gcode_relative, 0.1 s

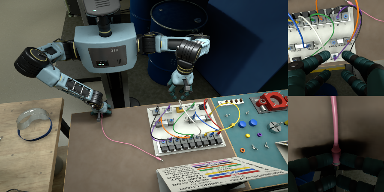R 301 -85 858, -20 1 -98, -8 -100 1, 7, tips 19 -11 108, 19 12 108, -19 7 107, -19 -7 108. L 443 298 1175, 11 -2 -99, -15 -99 0, 17, tips 19 16 131, 19 -17 131, -19 -17 131, -19 17 131. Base. Camera 853 59 1786, -56 11 -82, 16 99 3

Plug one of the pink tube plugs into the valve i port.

T1 G91 G1 X0.0 Y0.0 Z0.0 A0.0 B0.0 C0.0 S11.9
T1 M100 (thumb) 0.0 -2.0 -0.3
T1 M100 (index) 0.0 2.1 0.3
T1 M100 (middle) 0.0 3.1 0.0
T1 M100 (ring) 0.0 -1.7 0.1
